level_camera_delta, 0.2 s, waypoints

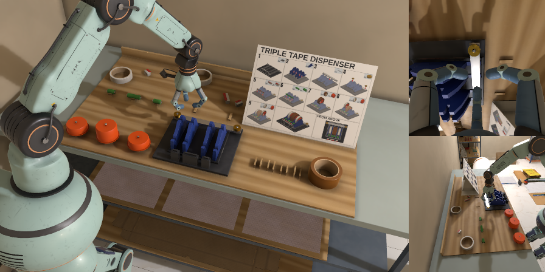R -30 935 1138, 1 100 0, 75 0 66, 36, tips 0 -26 132, 23 13 132, -23 13 133. Base. Camera 1035, 2 69 72, 100 -3 0

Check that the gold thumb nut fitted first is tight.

R519501495500483500499t500499500i501501500m500500500
